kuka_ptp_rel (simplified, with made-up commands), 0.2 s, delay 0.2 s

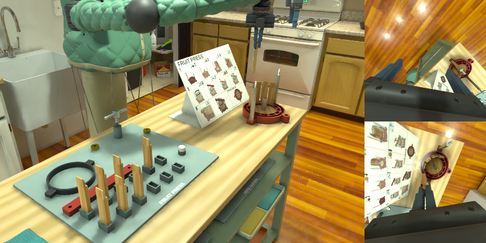R joints 97 16 -85 85 -85 97 -50, 818 105 322, 0 0 -100, 87 49 0, 5. L joints 97 61 -82 91 93 -104 61, 810 493 362, 0 0 -100, 51 -86 0, 110. Torso joints 699. Base. Camera 1397 -1096 615, -57 69 -45, 77 63 0

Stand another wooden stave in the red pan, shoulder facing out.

R: PTP_REL {A1 -2.73, A2 -0.02, A3 -1.67, A4 0.18, A5 -2.46, A6 -2.57, A7 0.07}
R: GRIP(0.0)
L: PTP_REL {A1 -0.03, A2 0.06, A3 0.00, A4 -0.04, A5 0.01, A6 0.04, A7 -0.09}
